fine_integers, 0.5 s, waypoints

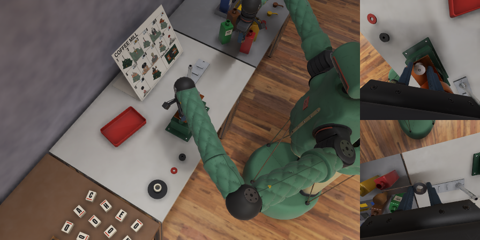R 509 -303 241, 0 0 -100, 38 93 0, 34. L 741 135 142, 0 0 -100, 41 -91 0, 36. Camera 691 897 1384, 4 -51 -86, -99 -15 4
50898,-30289,24141,-6003,-30826,-22,3371,74118,13452,14192,-30703,-6529,-28,3622

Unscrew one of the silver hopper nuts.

50877,-30336,24194,-5998,-30840,-2,43,74129,13443,14212,-30727,-6416,-33,19
